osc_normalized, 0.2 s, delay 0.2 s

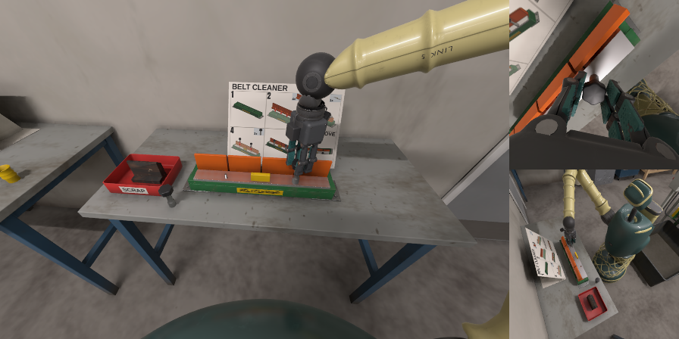R 535 -177 940, 0 0 -100, -96 -27 0, 37. Camera 134 -8 1286, 74 -7 -67, -10 -99 0

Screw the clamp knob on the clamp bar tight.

[0.000, 0.000, 0.000, 0.003, 0.001, -0.002, -0.04]
